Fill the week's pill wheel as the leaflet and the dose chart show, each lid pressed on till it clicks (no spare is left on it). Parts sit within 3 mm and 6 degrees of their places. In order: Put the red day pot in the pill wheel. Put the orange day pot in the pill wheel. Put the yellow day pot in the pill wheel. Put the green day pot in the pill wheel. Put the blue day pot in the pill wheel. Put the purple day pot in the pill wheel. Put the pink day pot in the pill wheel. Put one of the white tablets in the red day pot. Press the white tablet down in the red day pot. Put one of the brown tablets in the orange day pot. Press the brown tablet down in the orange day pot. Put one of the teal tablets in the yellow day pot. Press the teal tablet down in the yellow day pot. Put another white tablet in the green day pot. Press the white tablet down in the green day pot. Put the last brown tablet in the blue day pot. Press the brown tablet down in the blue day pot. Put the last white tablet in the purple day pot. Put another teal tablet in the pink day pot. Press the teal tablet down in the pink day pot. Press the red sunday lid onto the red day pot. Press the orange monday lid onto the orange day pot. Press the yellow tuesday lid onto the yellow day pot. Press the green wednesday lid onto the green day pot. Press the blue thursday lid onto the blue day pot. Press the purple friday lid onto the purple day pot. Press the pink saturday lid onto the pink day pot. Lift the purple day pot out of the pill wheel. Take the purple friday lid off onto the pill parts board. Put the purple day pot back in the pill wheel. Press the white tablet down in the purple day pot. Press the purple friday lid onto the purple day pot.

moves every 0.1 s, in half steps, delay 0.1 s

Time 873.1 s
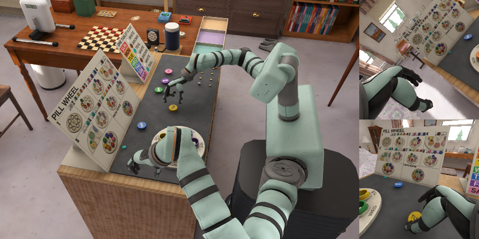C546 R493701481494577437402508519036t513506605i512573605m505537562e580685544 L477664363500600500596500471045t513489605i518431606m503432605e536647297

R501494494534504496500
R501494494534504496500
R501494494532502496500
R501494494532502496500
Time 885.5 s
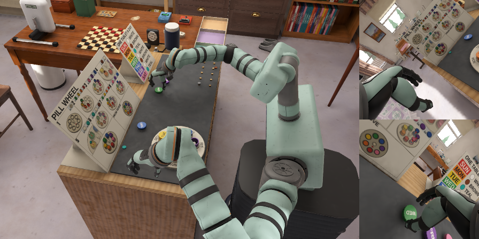C546 R475706512500600500409500541047t513509605i518569605m503569605e562675537 L477664363500600500596500471045t513489605i518431606m503432605e536646297

hold
R502496499
hold
R502496499
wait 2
R502510499
R502524499t500504500i500497500m500497500
R502522500t500506500i500495500m500495500
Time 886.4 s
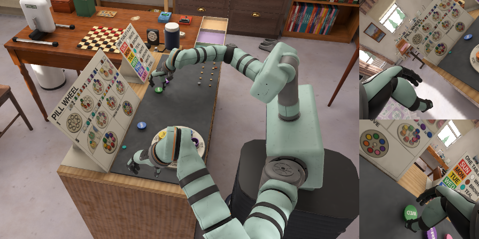C546 R475707512500600500409500541047t513510605i518569605m503569605e562677537 L477664363500600500596500471045t513489605i518431606m503432605e536646297

R502514500
R502506499t500505500i500495500m500495500
Ri500497500m500499500
Rt501517497i500489498m500495499
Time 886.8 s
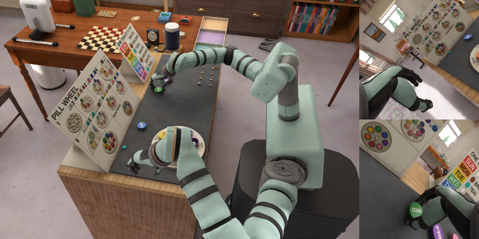C546 R475711512500600500409500541037t513515605i518564605m503564605e562678537 L477664363500600500596500471045t513489605i518431606m503432605e536646297

Rt503531489i499480494m500490497
R502494500t503534487i499478493m500488496
R502480499t503528490i499481495m501490497
R504464493t502525492i500482495m501489497
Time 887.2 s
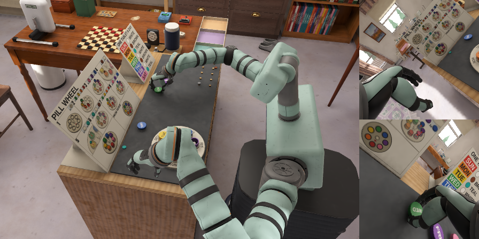C546 R475710512500600500409500541032t513519604i518562605m503563605e562677537 L477664363500600500596500471045t513489605i518431606m503432605e536646297

R507452479t501519495i500485497m501492498
R512448466t500514497i499489498m501494499
R516452450t500510498i499492499m500495499
R520460435500498500500t500507499i499494499m500496500
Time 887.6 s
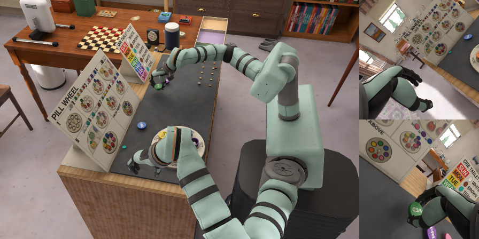C546 R476702508500600500409500541032t513518604i519562605m503563605e560673536 L477664363500600500596500471045t513489605i518431606m503432605e536646297

R524470419t501506499i499495499m500497499
R527478408500498500500t500505499i499496499
R528488404500496500500t501505499i500497499m501497499
R528494402t500508499i500496500
